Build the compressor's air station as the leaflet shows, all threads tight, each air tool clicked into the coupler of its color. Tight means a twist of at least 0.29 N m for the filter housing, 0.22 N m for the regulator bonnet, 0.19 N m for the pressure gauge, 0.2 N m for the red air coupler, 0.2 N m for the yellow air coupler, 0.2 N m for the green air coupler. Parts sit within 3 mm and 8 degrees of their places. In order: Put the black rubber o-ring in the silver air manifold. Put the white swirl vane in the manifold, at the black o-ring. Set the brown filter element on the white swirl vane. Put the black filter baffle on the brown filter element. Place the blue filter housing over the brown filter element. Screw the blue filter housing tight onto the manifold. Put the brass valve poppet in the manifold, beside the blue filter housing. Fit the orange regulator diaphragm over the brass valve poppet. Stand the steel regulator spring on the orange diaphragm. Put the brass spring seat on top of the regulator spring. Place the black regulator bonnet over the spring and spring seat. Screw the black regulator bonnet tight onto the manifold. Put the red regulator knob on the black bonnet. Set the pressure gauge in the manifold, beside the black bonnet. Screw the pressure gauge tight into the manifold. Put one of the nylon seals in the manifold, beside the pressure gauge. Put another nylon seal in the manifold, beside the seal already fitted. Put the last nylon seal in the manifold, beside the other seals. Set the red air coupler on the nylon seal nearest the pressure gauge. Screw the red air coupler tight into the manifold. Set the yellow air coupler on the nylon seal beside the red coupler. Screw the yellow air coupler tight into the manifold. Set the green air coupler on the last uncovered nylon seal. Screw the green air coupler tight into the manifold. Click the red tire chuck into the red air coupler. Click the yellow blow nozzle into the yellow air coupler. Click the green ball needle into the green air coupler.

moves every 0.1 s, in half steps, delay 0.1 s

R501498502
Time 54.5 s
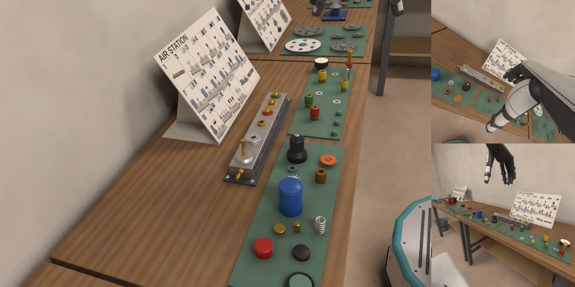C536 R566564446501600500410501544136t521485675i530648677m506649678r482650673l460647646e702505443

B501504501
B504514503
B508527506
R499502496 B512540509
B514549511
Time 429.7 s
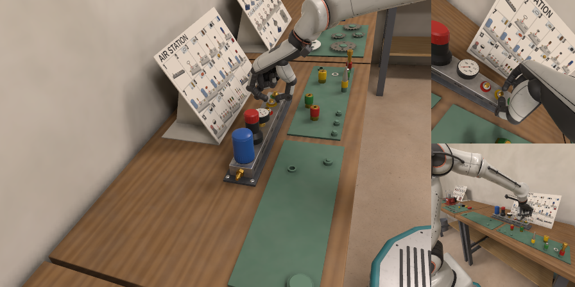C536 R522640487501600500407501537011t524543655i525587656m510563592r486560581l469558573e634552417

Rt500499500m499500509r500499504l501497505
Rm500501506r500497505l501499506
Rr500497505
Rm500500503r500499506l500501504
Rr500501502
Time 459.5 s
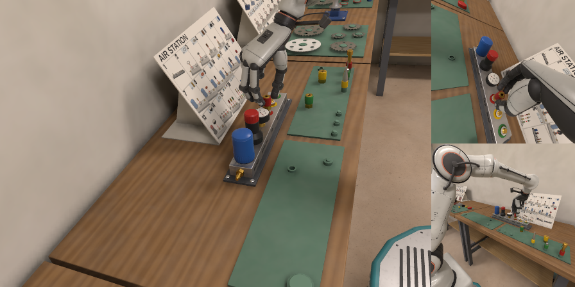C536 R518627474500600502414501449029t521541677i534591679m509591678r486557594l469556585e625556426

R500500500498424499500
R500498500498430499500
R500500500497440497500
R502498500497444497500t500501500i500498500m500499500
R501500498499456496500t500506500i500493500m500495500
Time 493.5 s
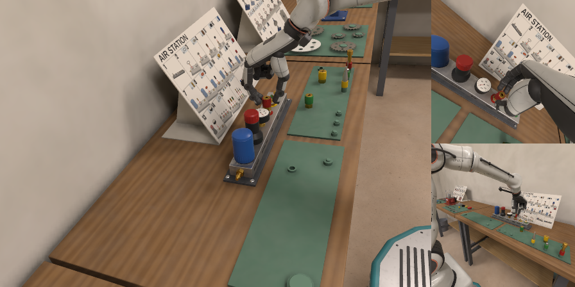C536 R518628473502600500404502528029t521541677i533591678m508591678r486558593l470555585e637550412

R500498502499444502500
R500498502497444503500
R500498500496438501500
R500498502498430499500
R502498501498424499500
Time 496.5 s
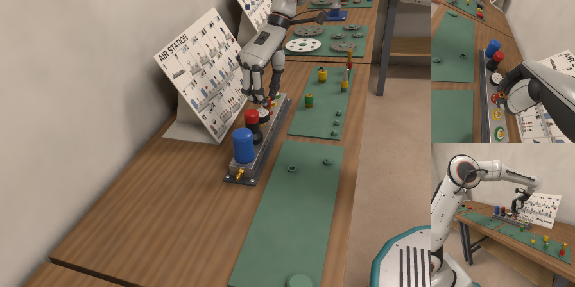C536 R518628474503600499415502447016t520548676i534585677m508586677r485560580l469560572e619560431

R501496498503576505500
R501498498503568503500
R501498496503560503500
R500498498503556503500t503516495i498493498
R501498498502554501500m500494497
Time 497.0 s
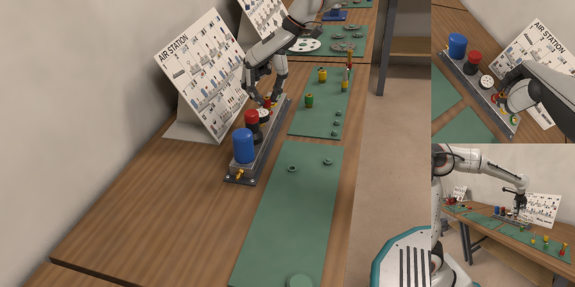C536 R518628474502600498400502509016t521548677i534585677m509586677r486561579l469560572e633552417

R501498498502554500500t503515495i499494498
R500498498504552501500i499493498m500494498
R500498498504550501500
R500498498502552500500t502517495i498492498m500493498
R500498498502554500500
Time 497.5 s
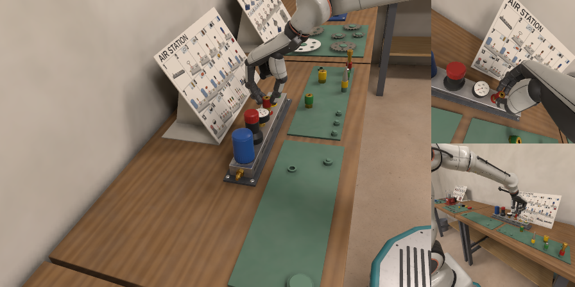C536 R518628474501600498417502555016t521548676i534585678m509586678r486561579l469560572e638550410

R500498498502554500500
R500498498502556500500
R500498498502562500500t503515496i498493498
R500498500501574498500
R500498500501582498500
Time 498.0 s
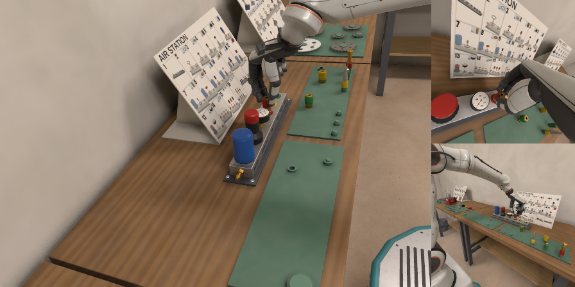C536 R518628474499600498459501591016t521548676i534585678m509586678r486561579l469560572e635550409

R500498500501586498500t502514496m499494497
R500500500500588498500t501514496i499493498
R500500500499584496500t501513496m500495498
R500498500499578496500i499494498
R500500502499574496500t501511497i499495498m500496498
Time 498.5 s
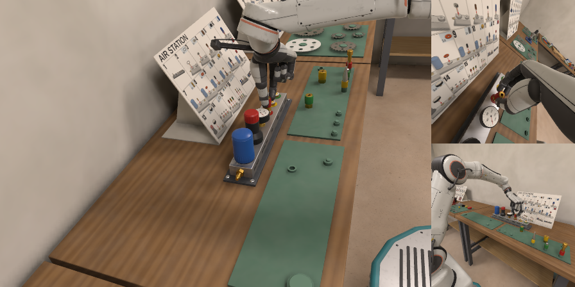C536 R518628474498600499536501593016t521548677i534585678m509586678r486561579l469560572e614558413

R502500500500552498500t501505499i499498499m500498499
R502500500500524498500t500499500i500501500m499500500
R502498501498508499500i500501500m500501500
Rt500498500i500502500m500502500
R504498501500478498500t500498500i500502500m500502500
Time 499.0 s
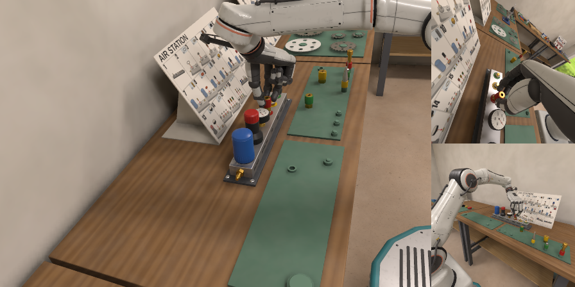C536 R518628475499600499564502577020t521546677i534587678m508587678r486561579l469560572e601566416

R504498499500446500500t500495500i500505500m500504500r500500501l500500501
R503498497500428502500i500504500r500499502l500499502
R504498499500420502500i500502500r500497509l501497507
R502496500500414502500t501500500r500498505l502495507
R504494499501410504500t500501500r500496506l501498507
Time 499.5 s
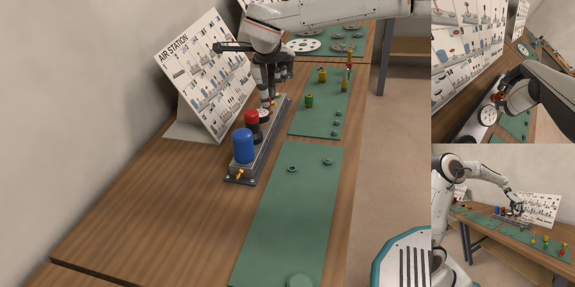C536 R518629474502600498512502599029t521541677i534592678m509591678r486559585l469557577e615557412

R503496497499404504500r500497505
R504496499499410506500l500501504
R504496499499428506500r500500503
R504496499499440506500r500501502
R502496501499444504500r500501502l501500501
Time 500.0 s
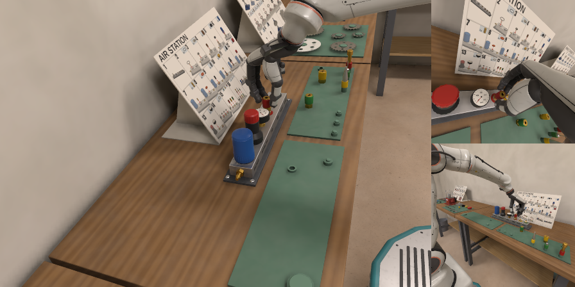C536 R518629473502600498439503579028t521542677i534591678m509591678r486556592l469556584e635550409

R502496501501444504500r500501502
R502496501499448504500
R502496501499450504500
R500496502499450502500
R500498502499448502500
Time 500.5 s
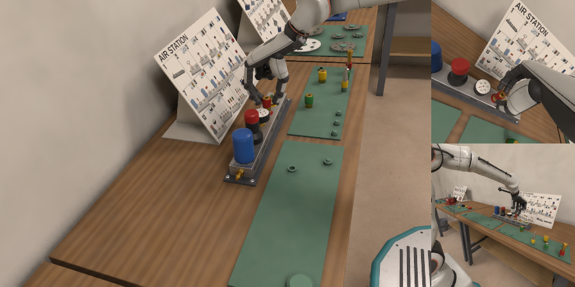C536 R518628473502600500408502538028t521542677i534591678m509591678r486557594l470556584e638550411

R500498502499446502500
R500496502499446502500
R500498502497444503500
R502500500496438501500
R502500500498430500500
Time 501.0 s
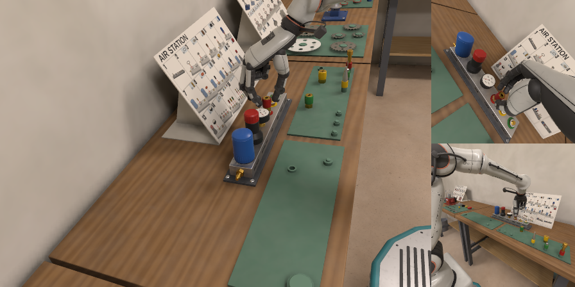C536 R518628473501600501401501487028t521542677i534591678m509591678r486557594l470556584e632552418

R500498502498426500500
R500498502496422499500
R500500502498418499500
R500500500498422499500
R500498498497432497500
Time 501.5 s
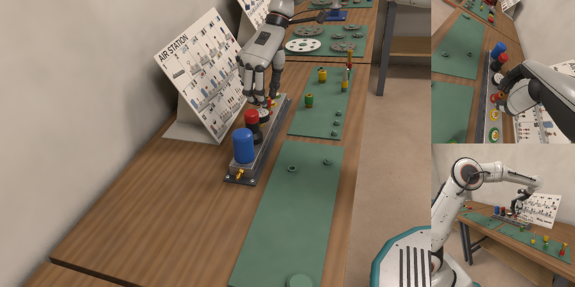C536 R518628474499600502434501425028t521542677i534591678m509591678r486557594l470556584e617562433

R500500498497438497500
R502500500497442497500t500503500i500498500m500498500
R501500498499460496500t500506500i500495500m500496500
R499500496499482496500i500495500m500496500
R501500498499492496500t500505500i500495500m500495500
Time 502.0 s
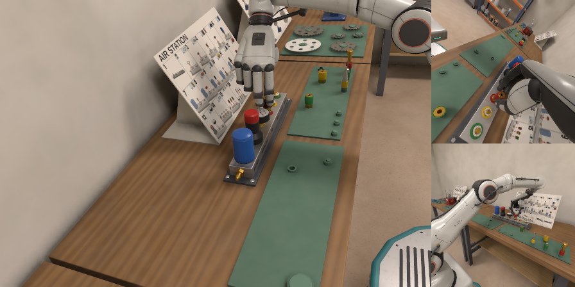C536 R519628474499600502477501403022t521545677i534588678m509589678r486557594l470556584e602577443

Rt500500499i500496500m500495500
R501500498t501508498i499497499m500498499r500501499l500500499
Rt502517495i499494498m500496498r500500496l500500496
Rt503527491i498491496m500492495r500500496
Rt503528490i498489496m500490495r500500496l501501496
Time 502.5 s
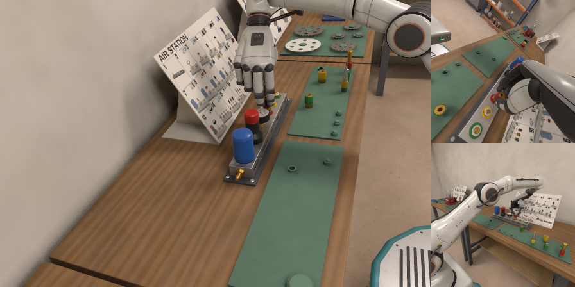C536 R519628474500600501479501402017t521547677i534585678m509585677r486557591l470556582e600579444

Rt503528490i498488496m499489495r500500496l501501496
Rr500500496
Rr500501496l500501497
Rr499501496l500501497
hold
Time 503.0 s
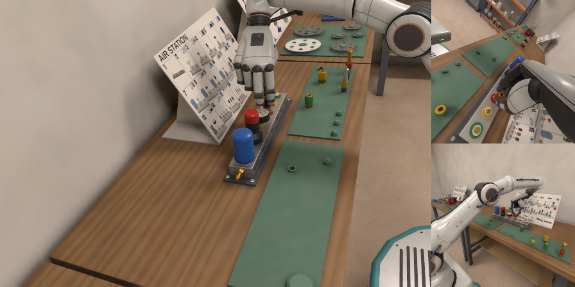C536 R519628474500600501479501402015t522548676i534584678m508585677r486557585l470558576e600579444

R501498496500504500500r499501496l500501497
R501498498500522500500
R501498498500544500500
R501498496499558502500r500502499l500501499
R501498496500568502500
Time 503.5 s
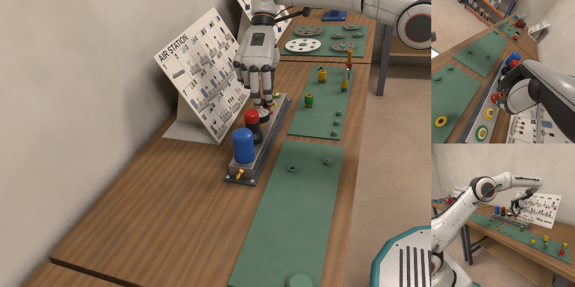C536 R519628474502600501458502409015t521548676i534584678m508585677r486558581l469559573e604574442

R501498496501576504500
R501498496501580504500r500502499
R501498498503584503500
R501498498503578503500
R501496498503560505500
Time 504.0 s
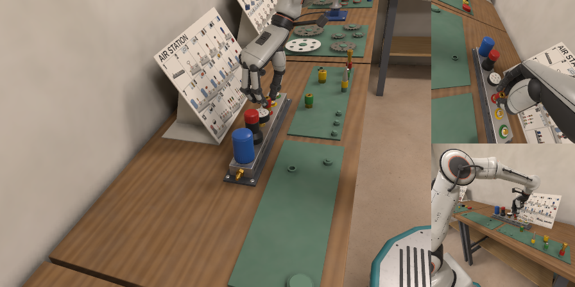C536 R518628474503600499409502459014t519548676i534583677m508585677r486561579l469560572e622558428

R500496498503546503500
R500496498503538503500
R500496500503538503500
R500496500502538501500t509527491
R500496500502532501500
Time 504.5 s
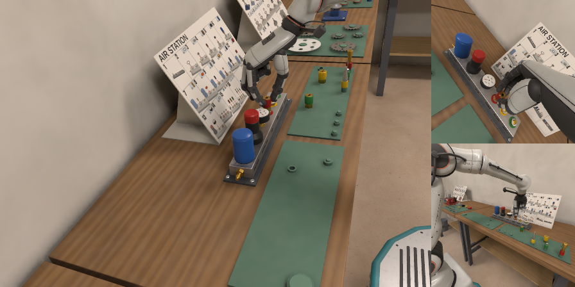C536 R518628473501600499400501500014t516549676i534582677m508586677r486561579l469560572e632552418

R500496500502518501500t511527491i497490496m500488495
R500496502
Rt513527491
hold
Rt508517495i498494498m500492497
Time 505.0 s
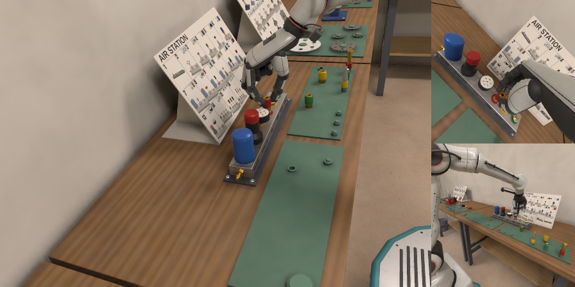C536 R518628473501600499401501510014t516549676i534582677m508586677r486561579l469560572e635551415

Rt501503500i500499500m500499500
Rt500499500i500501500m500501500
Rt500499500i500501500m500501500
Rt500499499i500502499m500502499
Rt500499500i500502500m500503500
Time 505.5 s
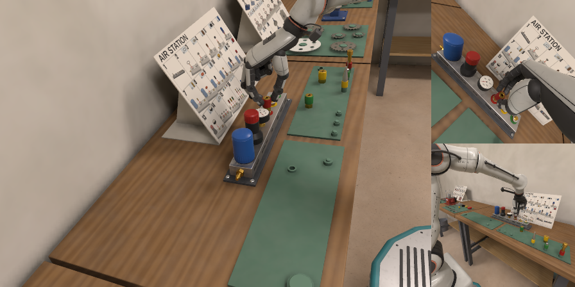C536 R518628473501600499401501511019t515546676i535584678m508587677r486561579l469560572e635551415

Rt502495500i499505500m500504500r500498503l501498503
Rt504495501i499506501m500502501r500499505l500498504
Rt505497500r500495507l501497508
Rr500498508l500499505
Rr500500505l500501504
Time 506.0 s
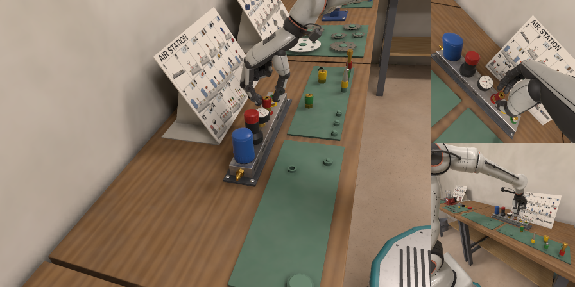C536 R518628474501600499401501511029t520541677i534591678m508591678r486557586l469557579e635551415

Rt501500500r500501505l501500502
Rl501500502
Rr500500503
R502498500500490500500r500500502l500499502
R502500500500464500500
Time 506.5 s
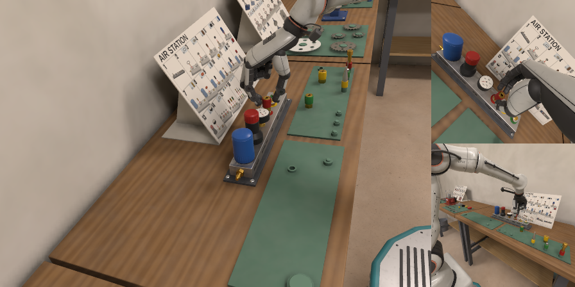C536 R518628473501600500400501510029t521541676i534591678m508591678r486558593l469557582e635551415

R500500502500442500500
R500498502500430500500l501499501
R500498500498428500500
R500500500496452501500
R502500501498482499500
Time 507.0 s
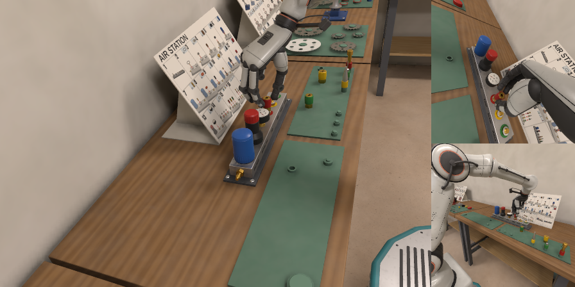C536 R518628473500600501410501456029t521541676i534591678m508591678r486557594l470555584e625556425

hold
hold
Rt500502500i500498500m501498500
Rt500504500i500495500m501495500
Rt500504500i500495500m500495500
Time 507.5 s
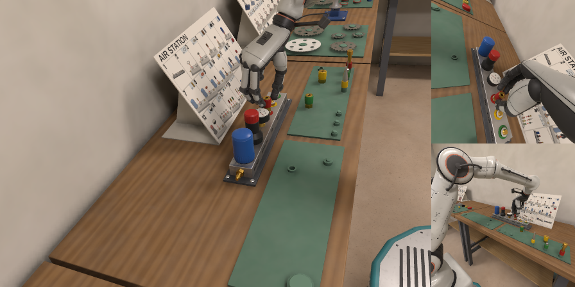C536 R518628474501600500412501453026t521542676i534590678m509590678r486557594l470555584e623557427

Rt500504500i500495500m500495500
Rt500504500i500495500m500499500
Rt500499500i500494500
Rt501508498i499496499m499495498r500500499l500500499
Rt502517495i498493497m499490496r500500496l501500496
R502498500t502519494i498492496m499490496
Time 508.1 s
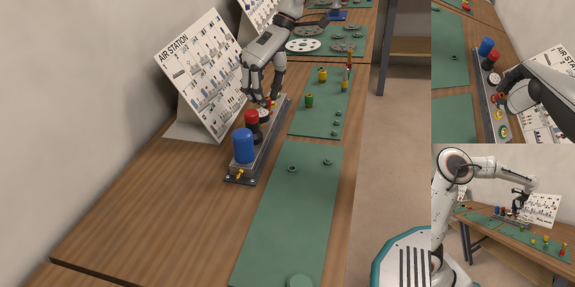C536 R518628473501600500412501453019t521545677i534584679m509586678r486557594l470555584e623557427

Rt502519494i498491497m500490496r500500496l501501496
Rr499500496l501501496
Rt502521494i498489497m500489496r499500496
Rt502518495i498491497m500490496r500501496l500501497
Rr500501496l500501497
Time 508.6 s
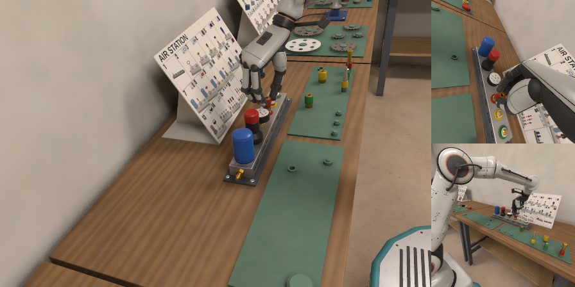C536 R518628473501600500412501453016t521547676i534584678m509584678r486557587l470556578e623557427

R502498500500502500500r500501496l500501497
R502498500500514500500
R502498500500528500500t502519494r499501497l500501498
R502498500500526502500
R502498500500516502500
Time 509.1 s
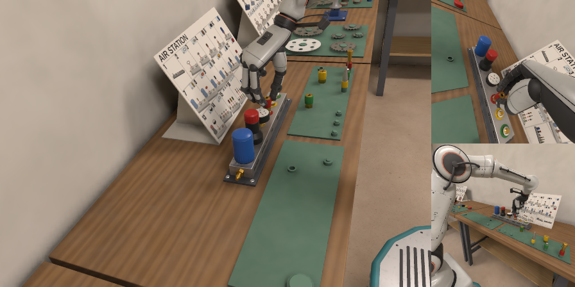C536 R518628473501600500407501462016t520547676i533583678m510585678r486558582l470558574e625556425

R502498500500512500500t505520494i499491497r500502499l500501499
R500498500500512500500t506523493i498490497m499487495r500502499
R500498500502510500500t507525492i498489496m498486494r500502499
R502498500502510500500t507527491i497488496m498485494
R502498500500510502500
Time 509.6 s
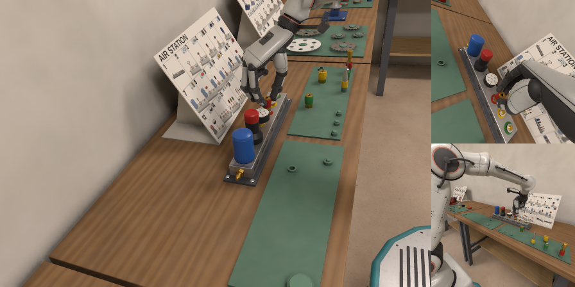C536 R518628473501600499403501474015t518547676i534583678m509585678r486560580l469559572e628554422

R502496500500510502500t508527491
R500498502500512500500
R500498502500512500500
R502498501502510500500
R502498500502510500500t510527491
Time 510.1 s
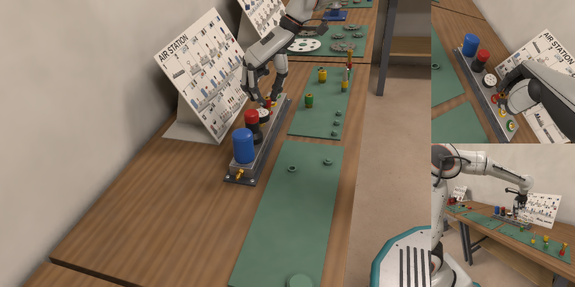C536 R518628473501600499401501483015t517547676i534582678m508585678r486561580l469559572e630553420

R500496502500512500500
R500496502500512500500
R500496502502512500500t512527491m500485493
R500498502502510501500
R502496501500510502500
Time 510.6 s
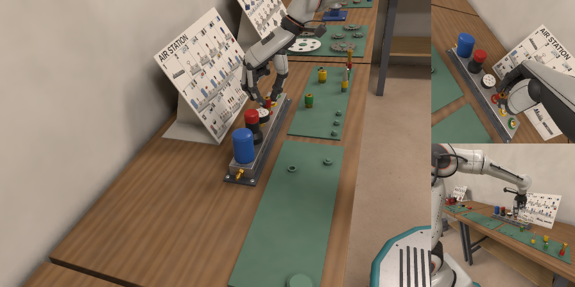C536 R518628473501600499400501492014t517548676i534582678m508585678r486561580l469559572e631552418

R502496501500512500500
R500498502500512500500
R500498502502512500500t514527491
R500498502502512500500
R502498501500512500500
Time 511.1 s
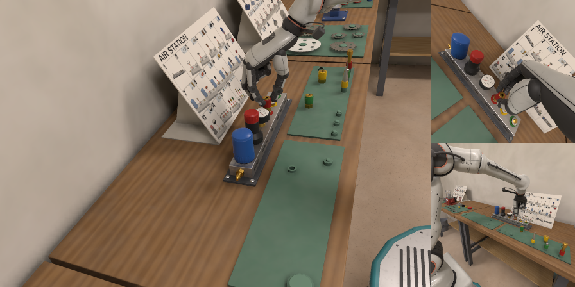C536 R518628473501600499400501501014t517548676i534581678m509585678r486561580l469559572e633552417

R502498501500512500500
R502498501502512500500
Rt515527491
hold
hold
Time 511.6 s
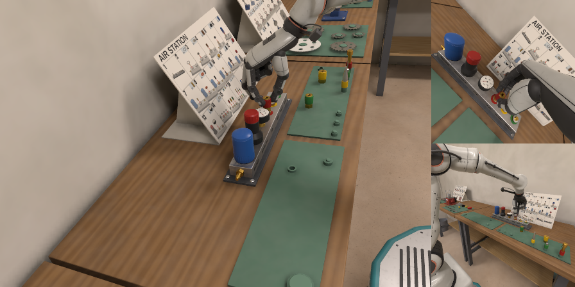C536 R518628473501600499400501510014t517548676i534581678m509586679r486561580l469559572e634551415

Rt509515496i498494498m499491496
Rt500501500i500499500m500499500
Rt499499500i500501500m500501500
Rt500499500i500502500m500501500
Rt500499499i499502499m500502499
R502498501t500498500i499502500m500502500
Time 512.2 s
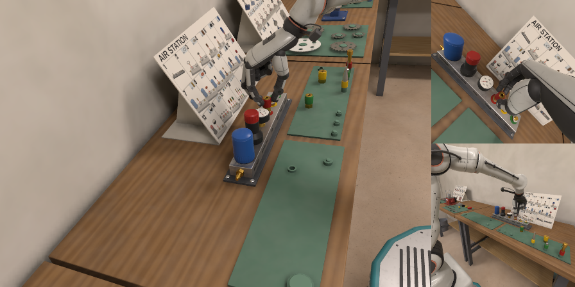C536 R518628473501600500401501510019t517545676i535584678m509588679r486561580l469559572e635551415

Rt502493500i500508500m500506500r500498503l500499502
Rt503494501i500509500r500499505l501497507
Rt503497500m500503499r500499505l501498505
Ri499502500r500498509l502497505
Rt501501500i500499500l501498504
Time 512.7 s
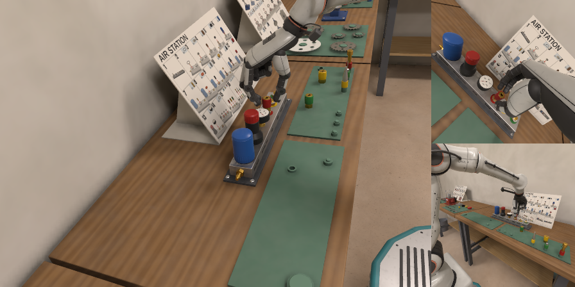C536 R518628474501600500401501510033t520540677i534594678m509593678r486559585l469557578e635551415

Rr500499507l501498504
Ri500499500r500500503
Rt501500500r500500502l500500502
R502502500l500501502
R502510500
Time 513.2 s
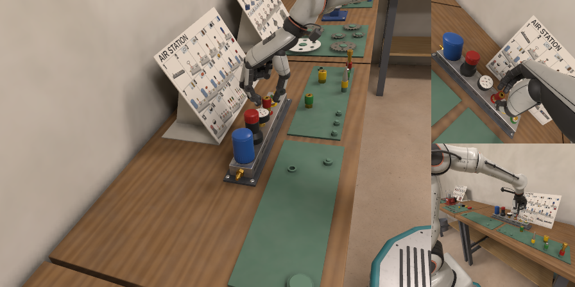C536 R518628474501600500401501510031t521540677i534593678m509593678r486557593l470555583e635551415

R502520500
R500522500500502500500
R500522500
R502520500
R502514501
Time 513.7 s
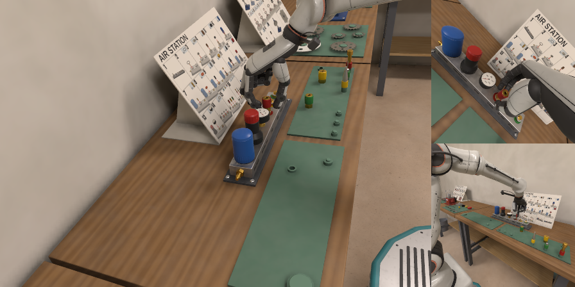C536 R518634474502600499401502511031t521540677i534593678m509593678r486557594l470555584e634551416

R502506501
hold
hold
Rt500505500i500495500m500495500
hold
Rt500505500i500495500m500495500
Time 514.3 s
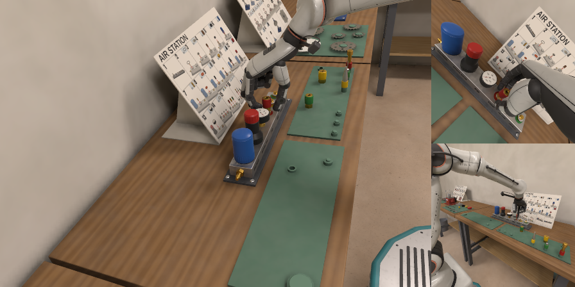C536 R518635474501600500401501511026t521543677i534590678m509591678r486557594l470555584e634551416

Rt500504500i500495500m500495500
Rt500504500i500495500m500495500
Rt500504500i500495500m500495500
Rt500499500i500500499m500495500
Rt500505498i499497499m500498499
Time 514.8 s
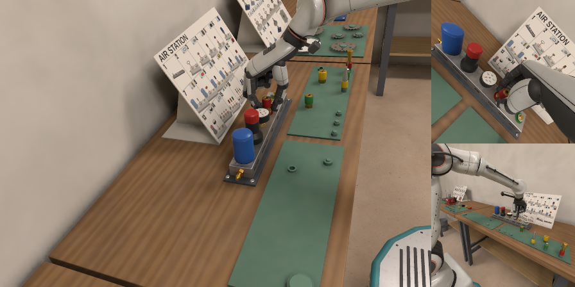C536 R518635474501600500401501511016t521547677i534585679m509584678r486557594l470555584e634551416

Rt501516495i498492497m499494496r500501497l501501498
Rt502521493i498490497m499492495r500500496l501501496
Rr500500496
Rt502519494i498490497m500493497r500500496l501501496
R502498500500508500500r500500496l501501497
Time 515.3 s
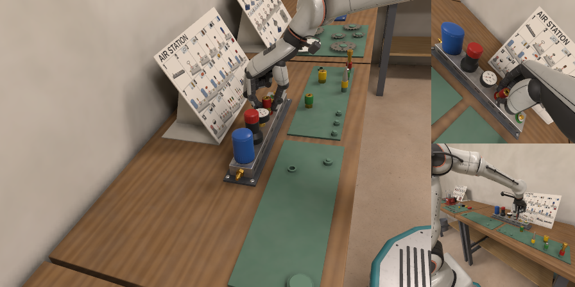C536 R518636474501600500401501511013t521549676i534584678m508582677r486557590l470556580e634551416

R502498500500522500500r500500496l501501497
R501498498500528500500r500501496l500501497
R502498500500520502500t504519494m500492497r499501496l500501497
R502498500500514502500t505521493i498490496m500491496r499501496l500501497
R500498500502510500500t506522493i498489496m499490496r499501496l500501497
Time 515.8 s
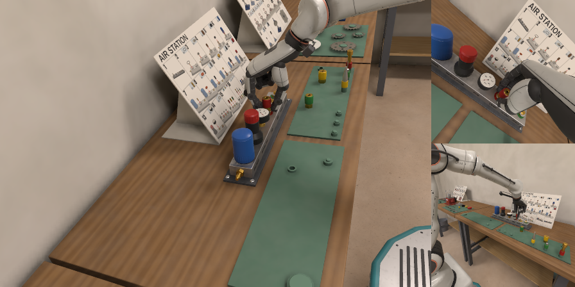C536 R518636474500600499404501528013t519549676i534583678m509583677r486558583l470558575e636551413

R500498500501510498500t506525492i498488496m499488495l500501498
R502498500500510500500t507526491r500502498
R502498501500510500500r500502499
R502498501500510500500r500502499
R500498500500510500500
